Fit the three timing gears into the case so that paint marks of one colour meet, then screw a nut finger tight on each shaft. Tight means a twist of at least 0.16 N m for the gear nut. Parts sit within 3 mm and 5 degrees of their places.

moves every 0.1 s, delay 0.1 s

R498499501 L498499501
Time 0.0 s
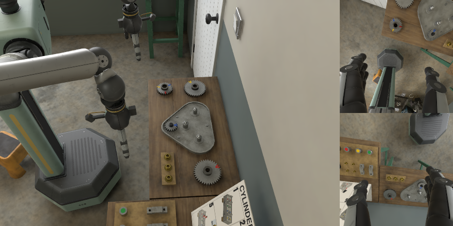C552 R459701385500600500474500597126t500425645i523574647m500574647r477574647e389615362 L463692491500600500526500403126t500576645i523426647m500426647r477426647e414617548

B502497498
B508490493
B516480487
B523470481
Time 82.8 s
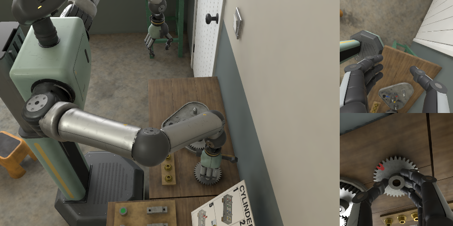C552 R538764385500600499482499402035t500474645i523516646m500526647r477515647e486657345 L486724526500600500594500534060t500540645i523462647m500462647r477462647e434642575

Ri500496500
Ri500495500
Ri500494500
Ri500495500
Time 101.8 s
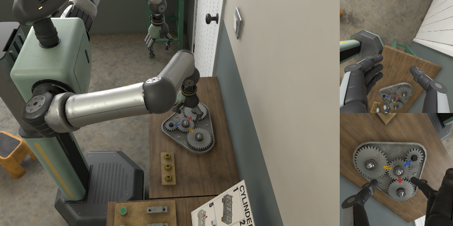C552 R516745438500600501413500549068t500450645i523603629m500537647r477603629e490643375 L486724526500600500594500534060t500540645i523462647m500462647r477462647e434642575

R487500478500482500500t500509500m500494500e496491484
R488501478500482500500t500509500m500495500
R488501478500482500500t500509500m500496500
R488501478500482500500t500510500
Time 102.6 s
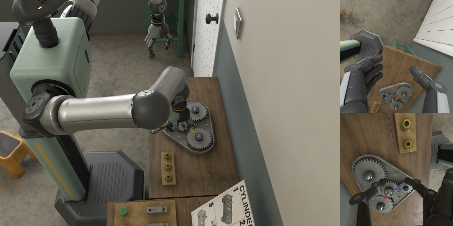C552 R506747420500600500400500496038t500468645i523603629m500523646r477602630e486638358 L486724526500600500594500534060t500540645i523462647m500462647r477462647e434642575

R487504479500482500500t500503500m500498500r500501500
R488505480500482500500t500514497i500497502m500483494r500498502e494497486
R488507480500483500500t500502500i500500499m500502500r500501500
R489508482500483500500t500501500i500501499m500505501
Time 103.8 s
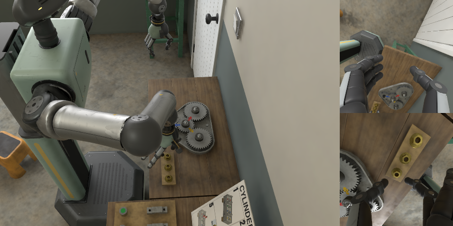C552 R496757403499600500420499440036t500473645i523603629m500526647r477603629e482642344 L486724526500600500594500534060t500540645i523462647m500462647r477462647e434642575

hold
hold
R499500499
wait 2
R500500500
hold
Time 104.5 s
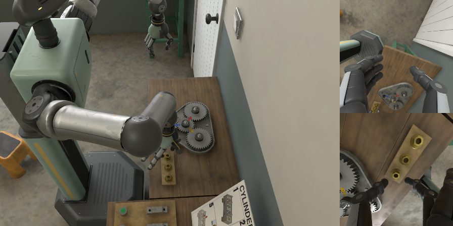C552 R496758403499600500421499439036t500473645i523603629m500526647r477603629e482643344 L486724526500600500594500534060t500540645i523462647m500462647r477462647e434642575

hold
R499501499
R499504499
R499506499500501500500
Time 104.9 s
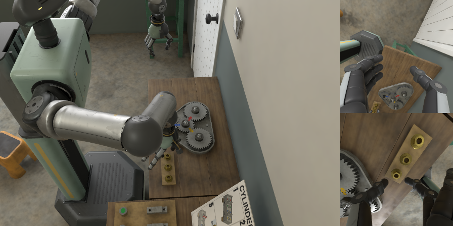C552 R496758403499600500421499439036t500473645i523603629m500526647r477603629e482643344 L486724526500600500594500534060t500540645i523462647m500462647r477462647e434642575

R499507499
R498508499500502499500e503511499
R498509500
R498508500500501500500e503514497
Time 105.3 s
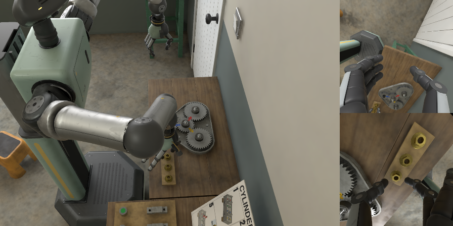C552 R496762403500600500419500441036t500473645i523603629m500526647r477603629e483647344 L486724526500600500594500534060t500540645i523462647m500462647r477462647e434642575

R499508499500501500500
R499506499
R499503500500501499500
R499501500
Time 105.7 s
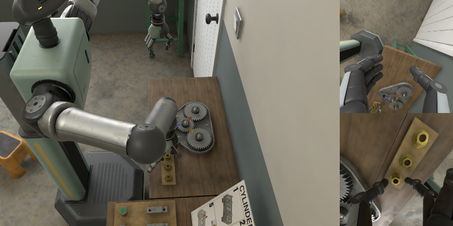C552 R496765403500600500419500442036t500473645i523603629m500526647r477603629e484650343 L486724526500600500594500534060t500540645i523462647m500462647r477462647e434642575

hold
R499500499
hold
Rt500501500m500498500
Rt500504500m500495500
hold
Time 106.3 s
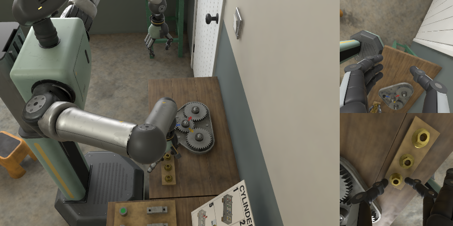C552 R496766403500600500418500442035t500473645i523603629m500526647r477603629e484651343 L486724526500600500594500534060t500540645i523462647m500462647r477462647e434642575

Rt500504500m500495500
Rt500504500m500495500
Rt500504500m500495500
Rt500504500m500495500
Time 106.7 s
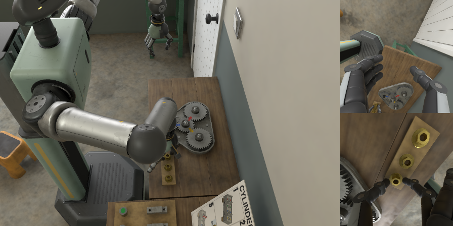C552 R496766403500600500418500442025t500477645i523603629m500520647r477603629e484651343 L486724526500600500594500534060t500540645i523462647m500462647r477462647e434642575

Rt500504500m500495500
Rt500504500m500495500
Rt500504500m500495500
Rt500501499i500499501m500496498
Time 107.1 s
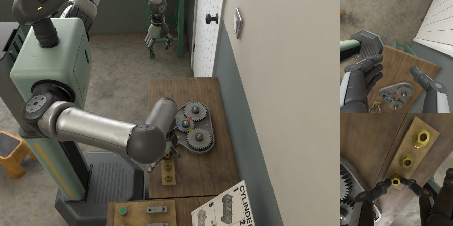C552 R496765403500600500418500442017t500481645i523603629m500516647r477603629e484651343 L486724526500600500594500534060t500540645i523462647m500462647r477462647e434642575

Rt500504498i500496504m500491496r500497502
Rt500507497i500494505m500486494r500494505
Ri500494505r500494505
Rt500508498i500494505r500494505
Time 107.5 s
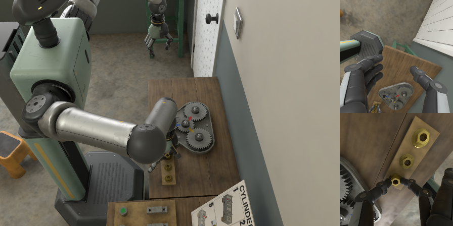C552 R496766403500600500418500442016t500481644i523599633m500515647r477599632e484651343 L486724526500600500594500534060t500540645i523462647m500462647r477462647e434642575

Ri500494505r500494505
Ri500494505r500493505
Ri500494504r500493505
hold
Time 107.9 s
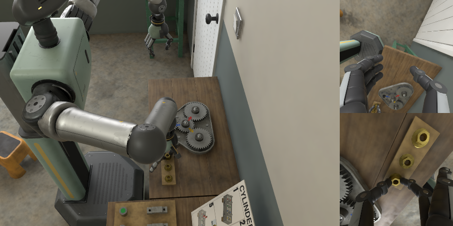C552 R496765403500600500418500442016t500482644i523592638m500515647r477592638e484651343 L486724526500600500594500534060t500540645i523462647m500462647r477462647e434642575

Ri500497502m500486494r500495503
R499498499i500496502
R499495498
R499492499i500497502r500497501
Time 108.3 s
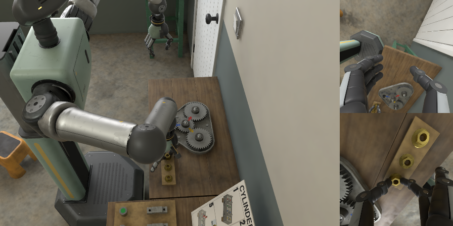C552 R496765403500600500418500442014t500482644i523587641m500514646r477586642e484650343 L486724526500600500594500534060t500540645i523462647m500462647r477462647e434642575

R499491500i500496502r500497501
R500490500i500496502r500497502
R500490499i500498501m500488495r500495502
R499492499i500498501r500496502
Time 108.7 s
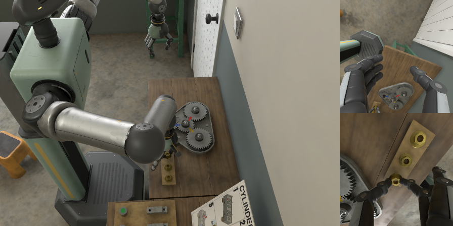C552 R496761403500600500419500442014t500482645i523582643m500514646r477583643e483648342 L486724526500600500594500534060t500540645i523462647m500462647r477462647e434642575

R499495499t500508497i500498501r500498501
R500497499r500498501
hold
R499499500
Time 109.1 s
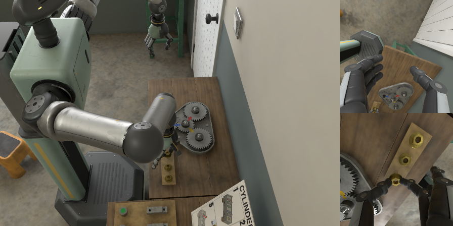C552 R496760402500600500418500442014t500482644i523581644m500514646r477579645e483647342 L486724526500600500594500534060t500540645i523462647m500462647r477462647e434642575

hold
hold
hold
R499497499500498500500
R499495500500496500500
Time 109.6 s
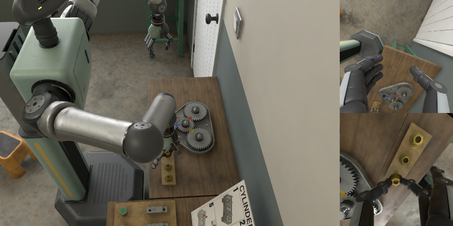C552 R496759403500600500419500441014t500482644i523581644m500514646r477578645e483647342 L486724526500600500594500534060t500540645i523462647m500462647r477462647e434642575

R500493502500494500500
R501492504500493501500
R503490507500491501500
R505490509500489500500
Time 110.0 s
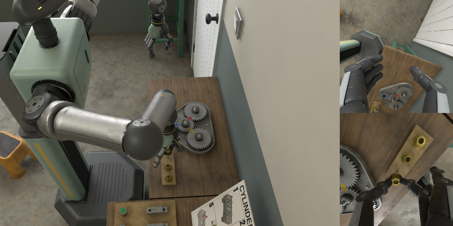C552 R497756405499600499426499433014t500482644i523581644m500514646r477578645e483644344 L486724526500600500594500534060t500540645i523462647m500462647r477462647e434642575

R507490512500487500500
R508491515500485500500
R509492518499483500500
R510492520499481500500
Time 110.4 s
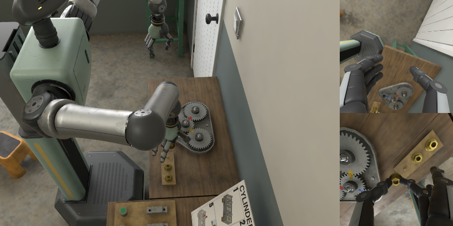C552 R501752411499600499443499418014t500482644i523581644m500514646r477578645e485642350 L486724526500600500594500534060t500540645i523462647m500462647r477462647e434642575

R511493521500481500500
R511494521500481499500
R510495521500481499500
R510496521500481500500
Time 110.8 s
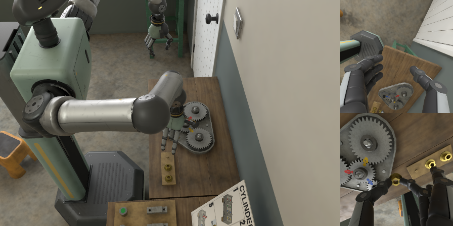C552 R506750421500600498469498405014t500482644i523581644m500514646r477578645e487639361 L486724526500600500594500534060t500540645i523462647m500462647r477462647e434642575

R511496521499481500500
R512496521499481499500
R511497521500482499500
R511498521500482499500e501496526
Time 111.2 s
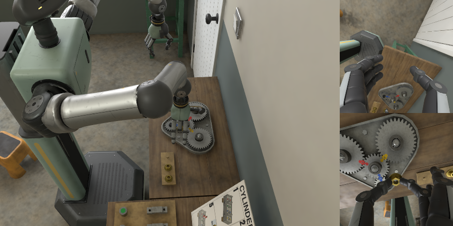C552 R511749430501600497498497400014t500482644i523581644m500514646r477578645e489638372 L486724526500600500594500534060t500540645i523462647m500462647r477462647e434642575

R512498521500481499500
R511498521500481500500
R511499520500481500500
R511500521500481499500
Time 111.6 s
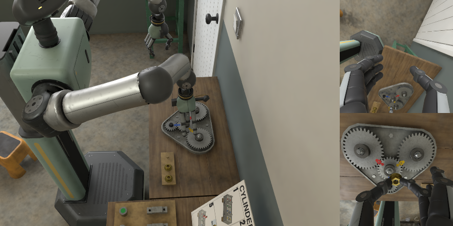C552 R516748439502600497523496403014t500482644i523581644m500514646r477578645e489637380 L486724526500600500594500534060t500540645i523462647m500462647r477462647e434642575

R511501521500481499500
R510501521500481499500
R510501521500481499500
R510501520500482499500
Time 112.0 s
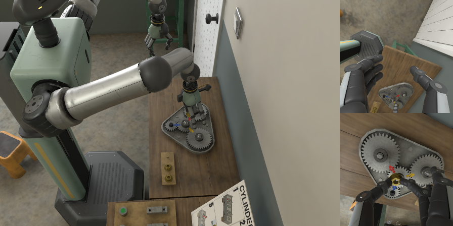C552 R522749450504600497553496416014t500482644i523581644m500514646r477578645e488638394 L486724526500600500594500534060t500540645i523462647m500462647r477462647e434642575

R509502519500483499500
R508502518500484499500e500512518
R507503514500486499500
R507504511500489499500
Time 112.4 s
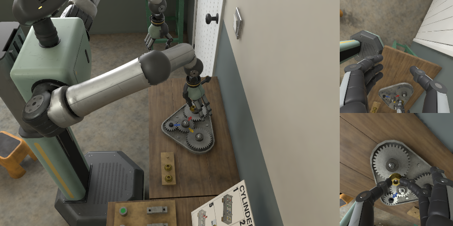C552 R526750458506600498572495431014t500482644i523581644m500514646r477578645e487641402 L486724526500600500594500534060t500540645i523462647m500462647r477462647e434642575

R505503509500490499500
R503503508500492499500
R503503506501494499500
R501502503501495500500e501509504
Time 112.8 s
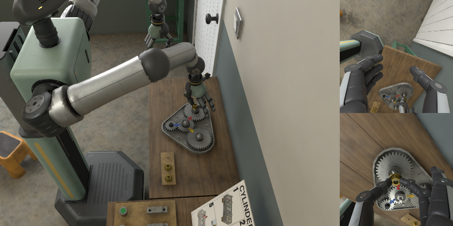C552 R528752462507600499580494440014t500482644i523581644m500514646r477578645e486643406 L486724526500600500594500534060t500540645i523462647m500462647r477462647e434642575

R501500500i500499500m500489496
hold
R499499499
Ri500498501
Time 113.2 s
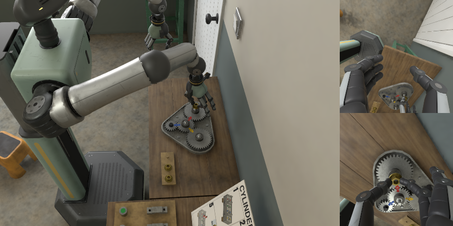C552 R529753462506600499581494442014t500482644i523579644m500514646r477578645e487644406 L486724526500600500594500534060t500540645i523462647m500462647r477462647e434642575

hold
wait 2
R498498498
hold
hold
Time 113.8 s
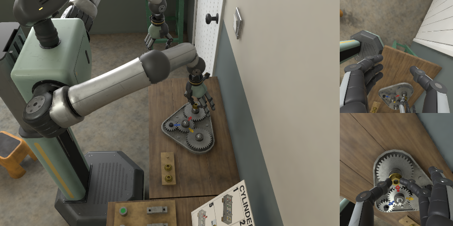C552 R528753462506600499581494442014t500482644i523578645m500514646r477578645e487644406 L486724526500600500594500534060t500540645i523462647m500462647r477462647e434642575

hold
R500500500
R501501500
R500502499
R499502499
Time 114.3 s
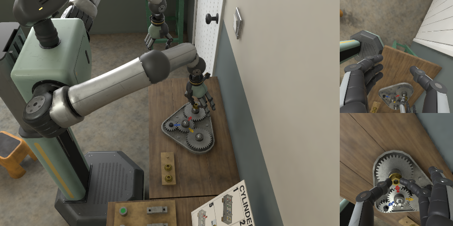C552 R529753462506600499581494442014t500482644i523578645m500514646r477578645e487645406 L486724526500600500594500534060t500540645i523462647m500462647r477462647e434642575

R499501499
hold
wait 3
R498500499
hold
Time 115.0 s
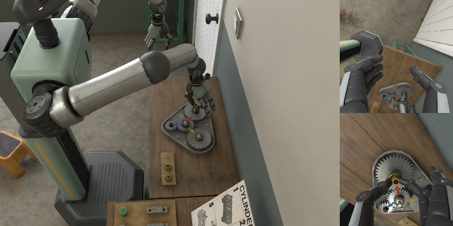C552 R529754462506600499581494442014t500482644i523578645m500514646r477578645e487645406 L486724526500600500594500534060t500540645i523462647m500462647r477462647e434642575

R498500499
R499500499
R499501499
hold
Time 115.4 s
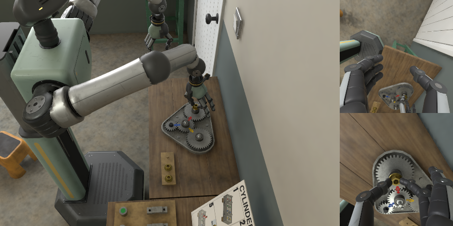C552 R529755462506600499581494442014t500482644i523578645m500514646r477578645e487646406 L486724526500600500594500534060t500540645i523462647m500462647r477462647e434642575

hold
R499499499
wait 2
R499500499
hold
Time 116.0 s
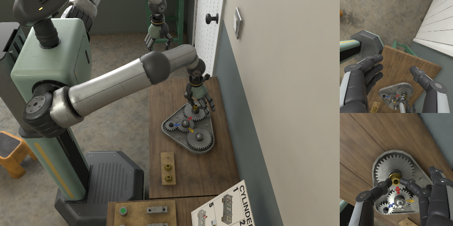C552 R529755462506600499581494442014t500482644i523578645m500514646r477578645e487646406 L486724526500600500594500534060t500540645i523462647m500462647r477462647e434642575

hold
R499500500
hold
R499500499
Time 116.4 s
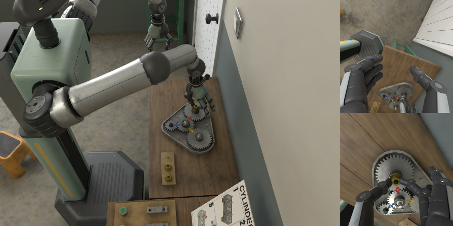C552 R529755462506600499581494442014t500482644i523578645m500514646r477578645e487646407 L486724526500600500594500534060t500540645i523462647m500462647r477462647e434642575

hold
hold
R499500499
hold
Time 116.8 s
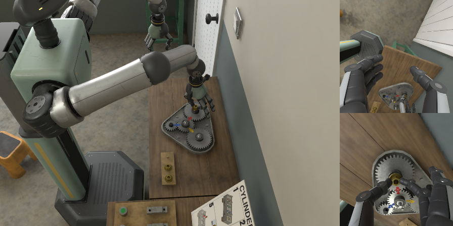C552 R529755462506600499581494442014t500482644i523578645m500514646r477578645e487646406 L486724526500600500594500534060t500540645i523462647m500462647r477462647e434642575

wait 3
R499499500
hold
R500500500
hold
L499499499
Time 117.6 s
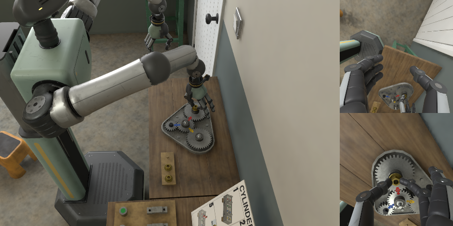C552 R529756462507600499581494442014t500482644i523578645m500514646r477578645e487646407 L486724526500600500594500534060t500540645i523462647m500462647r477462647e434642575

R500501499
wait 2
R500501500500503500500
R500501500500507500500
R500501500500511500500e503511500
R500501499500515500500
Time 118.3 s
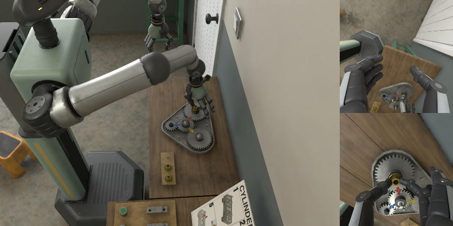C552 R529756462506600498577494437014t500482644i523578645m500514646r477578645e488648407 L486724526500600500594500534060t500540645i523462647m500462647r477462647e434642575

R500501499500518500500e504513500
R499500499500519500500
R499501499500519500500
R499501500500519500500
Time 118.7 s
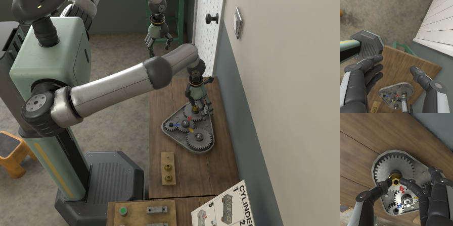C552 R529756462506600497558494419014t500482644i523578645m500514646r477578645e489652406 L486724526500600500594500534060t500540645i523462647m500462647r477462647e435641575

R499500500500518500500
R500500499501519500500
R500500499501519500500
R500500499500518500500
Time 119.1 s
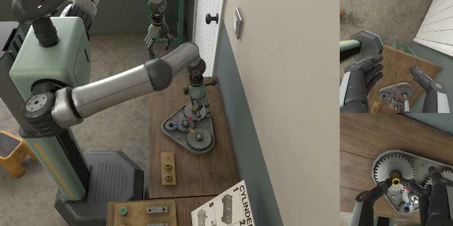C552 R529756462505600496534494406014t500482644i523578645m500514646r477578645e489654407 L486724526500600500594500534060t500540645i523462647m500462647r477462647e435641575

R500500499500518500500
R500500500500519500500
R500500500500519499500
R499500500500519499500
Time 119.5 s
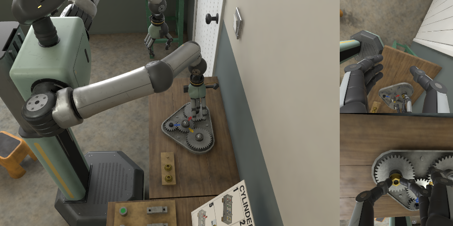C552 R529756462503600494507494400014t500483644i523578645m500515646r477578645e489657408 L486724526500600500594500534060t500540645i523462647m500462647r477462647e435641575

R500500499500519500500
R500501499500518500500
R500501499500519500500
R500500499501519500500
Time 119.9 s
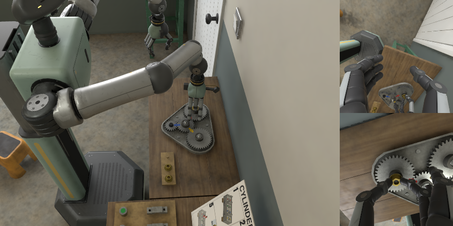C552 R529756462502600493480494402014t500483644i523578645m500515646r477578645e489659409 L486724526500600500594500534060t500540645i523462647m500462647r477462647e435641575

R500501499501518500500
R500501499500517500500
R499501499500514499500e498501505
R499501499500510499500
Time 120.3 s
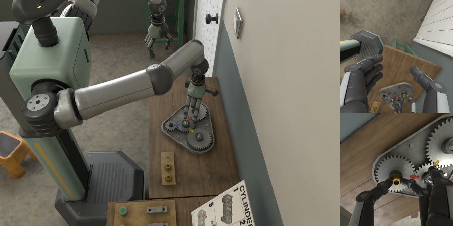C552 R529756463500600493455494411014t500483644i523578645m500515646r477578645e489660409 L486724526500600500594500534060t500540645i523462647m500462647r477462647e435641575

hold
hold
R499500499500505500500
R500500499500511500500e498500505
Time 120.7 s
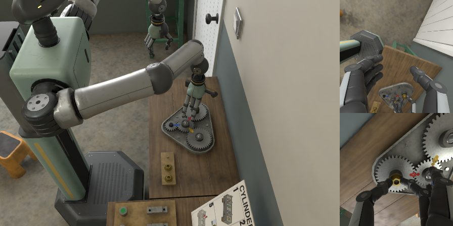C552 R529756463500600493449494414014t500483644i523578645m500515646r477578645e489660410 L486724526500600500594500534060t500540645i523462647m500462647r477462647e435641575

R500500499501517500500
R500500499501523500500e498502504
R500500499500530500500e498501505
R500500499500534499500
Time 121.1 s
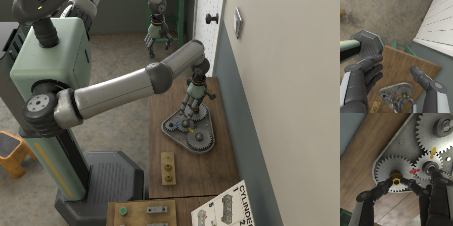C552 R529756463497600494427494432014t500483644i523578645m500515646r477578645e488660411 L486724526500600500594500534060t500540645i523462647m500462647r477462647e434642575

R499500499500536499500e500502503
R499501499500536500500 Le501499500
R499501499500536500500e499502501
R499501499500536500500
